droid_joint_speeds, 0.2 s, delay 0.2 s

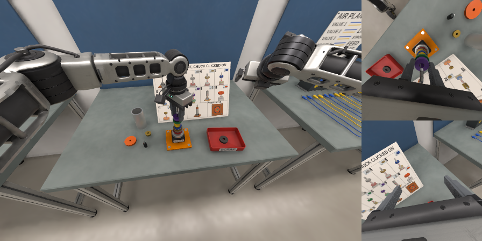R joints 89 57 -83 115 44 -83 -104, 548 -278 285, 73 -23 -65, -30 -95 0, 110. L joints 92 13 -96 79 93 -85 -161, 480 14 168, 0 0 -100, 73 68 0, 35. Torso joints 486. Base. Head 0 46. Camera 120 0 510, 70 0 -72, 0 -100 0

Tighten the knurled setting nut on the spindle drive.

[0.02, 0.00, 0.01, 0.00, 0.02, -0.01, -0.01, 0.00, 0.11, -0.02, -0.13, 0.00, 0.12, 0.08, 2.03, 0.57, -0.009, 0.000, 0.000, 0.00, 0.00, 0.00]
